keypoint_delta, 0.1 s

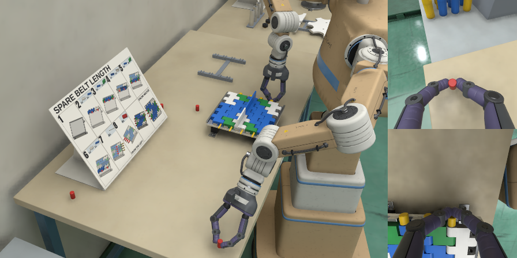R 295 908 1355, 0 100 -1, 91 0 -41, 0, tips 0 -8 146, 0 4 147. L 71 930 719, -45 71 -54, -77 0 64, 7, tips 0 12 145, 0 -11 146. Base. Camera 1830, 0 61 79, 100 0 0

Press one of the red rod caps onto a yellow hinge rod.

R500500499500500500500500500t500506497i500490495 L499486500506501496495501505t500483492i500524488 B500500500
